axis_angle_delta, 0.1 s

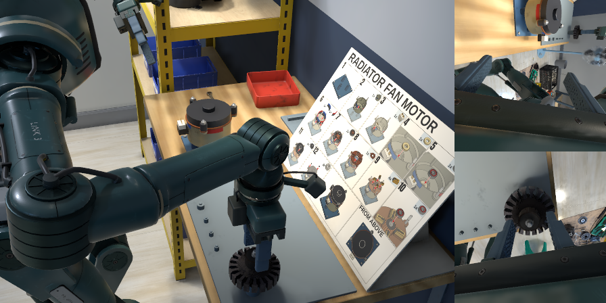R 354 -421 105, 0 0 -100, -1 -100 0, 48. L 289 247 178, 19 -79 -59, -24 -62 75, 110. Base. Camera 139 -965 711, 24 78 -57, 96 -29 1

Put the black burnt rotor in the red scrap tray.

right position: 0.0 0.0 -0.4
base: 0.0 0.0 0.0
